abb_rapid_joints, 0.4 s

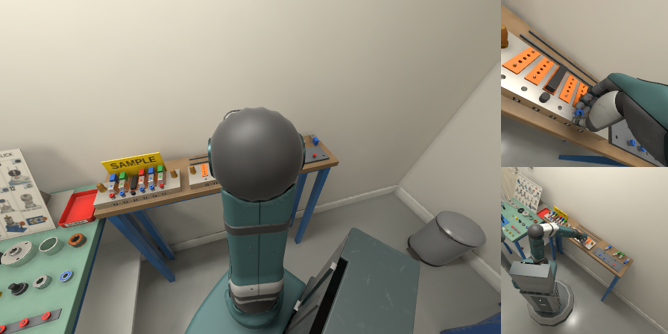R joints 47 -1 133 12 0, 365 -309 54, 0 0 -100, 68 -74 0, 10, tips 15 32 125, 24 58 125, 6 57 126. Torso joints 544. Base. Head -53 44. Camera -10 107 600, 43 -57 -69, -80 -60 0
MoveAbsJ [47.4,-1.3,132.5,11.9,0.1], vmax, fine, tool0;
g_MoveTo 9.9;
Set_thumb [14.6,32.4,125.0];
Set_index [24.0,57.8,125.2];
Set_middle [6.3,56.8,126.3];
Set_torso [543.9];
Set_base [0.0,0.0,0.0];
Set_head [-52.9,44.0];

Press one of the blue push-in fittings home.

MoveAbsJ [47.3,-3.3,131.1,15.4,0.1], vmax, fine, tool0;
g_MoveTo 26.3;
Set_thumb [14.6,24.8,123.9];
Set_index [23.9,66.9,125.2];
Set_middle [6.3,67.2,125.2];
